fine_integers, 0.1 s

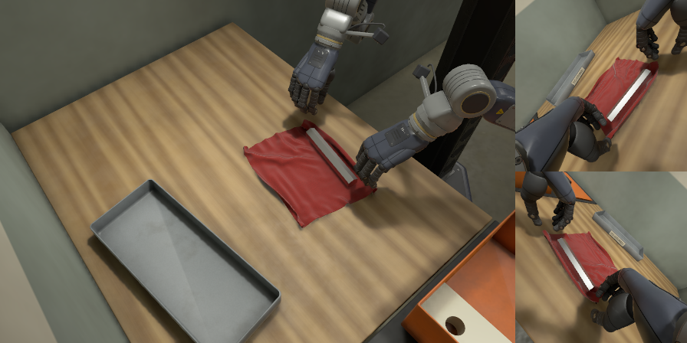R 432 -81 881, 0 0 -100, 96 29 0, 22, tips 15 28 125, 21 65 125, 4 66 125, -13 66 121, -28 67 109. L 462 136 882, -1 1 -100, -89 45 1, 22, tips 15 -28 124, 21 -65 125, 4 -65 125, -13 -65 121, -27 -68 109. Base. Camera 927 405 1574, -32 -49 -81, -80 60 -5
43202,-8094,88141,-18683,-25219,43,2225,1522,2829,12464,2102,6508,12496,377,6601,12477,-1261,6574,12144,-2754,6737,10876,46232,13621,88155,16413,-26771,-128,2235,1544,-2808,12382,2130,-6540,12524,366,-6546,12547,-1278,-6541,12141,-2734,-6790,10939,0,0,0

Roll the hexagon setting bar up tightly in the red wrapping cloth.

43937,-7678,86389,-19149,-24927,-50,2242,1515,2832,12466,2104,6503,12497,453,6608,12448,-1258,6579,12141,-2746,6743,10873,46743,13663,86392,15938,-27045,-131,2246,1538,-2796,12384,2140,-6556,12584,368,-6551,12544,-1276,-6546,12138,-2783,-6728,10882,2,1,0
